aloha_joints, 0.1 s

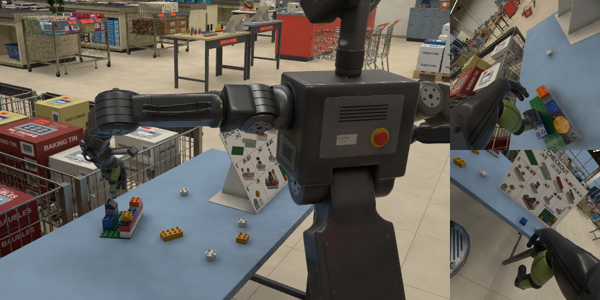R joints -28 74 -2 129 65 -39 -9, 310 -276 103, 0 0 -100, 71 71 0, 26, tips 16 18 106, 16 76 108, 6 43 74, -10 40 67, -21 39 60. L joints 43 94 -76 85 136 -29 -59, 383 549 124, 2 -2 -100, -94 33 -3, 46, tips 15 -16 124, 24 -77 125, 7 -78 126, -10 -42 59, -22 -40 54. Torso joints 467. Base. Camera -951 547 748, 91 -23 -35, -24 -97 2
[0.757, 1.639, -1.321, 1.490, 2.366, -0.514, -1.030, 0.48, 0.015, -0.016, 0.124, 0.024, -0.077, 0.125, 0.007, -0.078, 0.126, -0.010, -0.042, 0.059, -0.022, -0.040, 0.054, -0.490, 1.298, -0.038, 2.245, 1.132, -0.685, -0.163, 0.27, 0.016, 0.018, 0.106, 0.016, 0.076, 0.108, 0.006, 0.043, 0.074, -0.010, 0.040, 0.067, -0.021, 0.039, 0.060, 0.467, 0.000, 0.000, 0.000]

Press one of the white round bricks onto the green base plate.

[0.820, 1.699, -1.382, 1.746, 2.075, -0.413, -0.723, 0.49, 0.015, -0.016, 0.125, 0.024, -0.078, 0.125, 0.007, -0.079, 0.125, -0.010, -0.041, 0.063, -0.021, -0.039, 0.058, -0.490, 1.298, -0.037, 2.245, 1.133, -0.685, -0.162, 0.28, 0.017, 0.018, 0.106, 0.016, 0.076, 0.108, 0.006, 0.043, 0.074, -0.010, 0.040, 0.066, -0.022, 0.039, 0.059, 0.467, 0.000, 0.000, 0.000]
